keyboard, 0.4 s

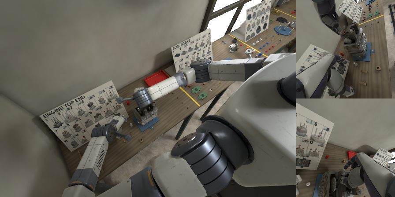R -54 722 441, 0 100 0, -14 0 99, 13, tips 15 27 125, 15 67 125, 7 43 71, -10 40 62, -22 39 57. L -152 781 296, 0 100 0, -22 0 -98, 81, tips 15 2 124, 24 -95 125, 6 -95 125, -10 -40 66, -22 -39 59. Base. Camera 950, 0 84 54, 100 0 0

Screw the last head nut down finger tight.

R> a1 r1 q34 x1 middle -1 0 1 ring 0 0 1
